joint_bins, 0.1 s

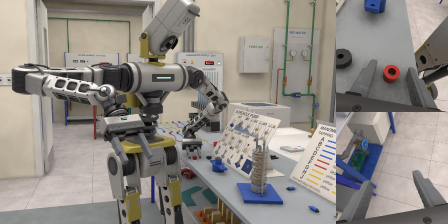R joints 75 90 -87 128 47 -48 -126, 454 -360 257, 72 1 -69, 1 -100 0, 65. L joints -17 65 -119 80 -107 -96 -34, -51 349 16, 74 -45 -50, -52 -85 0, 48. Torso joints 479. Base. Camera 1091 -775 476, -77 63 -13, 63 78 1

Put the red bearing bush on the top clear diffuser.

128 128 128 128 128 128 128 151 128 128 128 128 128 128 128 34 128 128 128 128
